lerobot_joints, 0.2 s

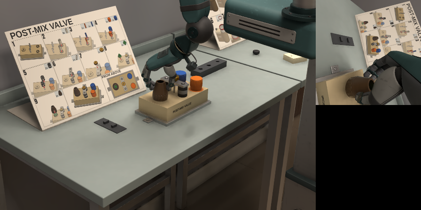R joints -14 66 129 -56 -29, 445 95 101, 19 -25 -95, 80 60 1, 35, tips 15 22 124, 21 72 125, 4 71 125. Torso joints 928. Base. Camera -622 1070 731, 67 -60 -43, -67 -75 1
{"j1.pos": -14.3, "j2.pos": 66.2, "j3.pos": 128.7, "j4.pos": -56.0, "j5.pos": -28.6, "grip.pos": 36, "thumb_x.pos": 15.1, "thumb_y.pos": 21.9, "thumb_z.pos": 124.1, "index_x.pos": 21.5, "index_y.pos": 72.3, "index_z.pos": 125.1, "middle_x.pos": 3.6, "middle_y.pos": 71.2, "middle_z.pos": 124.8, "t1.pos": 928.1, "forward.pos": 0.0, "left.pos": 0.0, "turn_left.pos": 0.0}

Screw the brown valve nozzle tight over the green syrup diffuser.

{"j1.pos": -16.2, "j2.pos": 71.1, "j3.pos": 129.6, "j4.pos": -69.1, "j5.pos": -47.2, "grip.pos": 34, "thumb_x.pos": 15.1, "thumb_y.pos": 20.9, "thumb_z.pos": 124.1, "index_x.pos": 21.4, "index_y.pos": 72.8, "index_z.pos": 125.1, "middle_x.pos": 3.6, "middle_y.pos": 67.2, "middle_z.pos": 124.8, "t1.pos": 928.2, "forward.pos": 0.0, "left.pos": 0.0, "turn_left.pos": 0.0}
